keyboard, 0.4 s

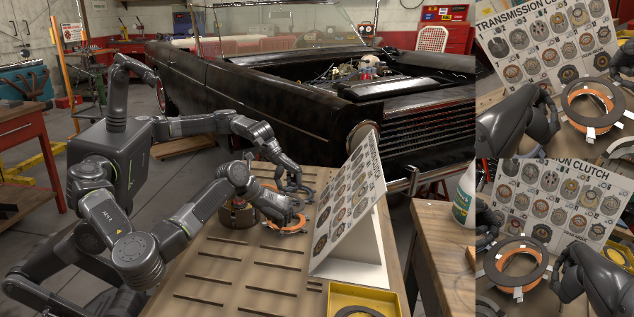R 105 565 844, 14 94 31, 96 -5 -29, 0, tips 17 41 106, 19 51 107, 7 44 69, -10 41 61, -21 40 55. L 151 564 998, -5 94 -33, -96 5 29, 0, tips 17 -41 106, 20 -50 107, 7 -44 68, -10 -42 60, -21 -41 54. Base. Camera 642, -1 40 92, 100 3 0

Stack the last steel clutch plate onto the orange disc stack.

R> d2 f26 L> d1 f27
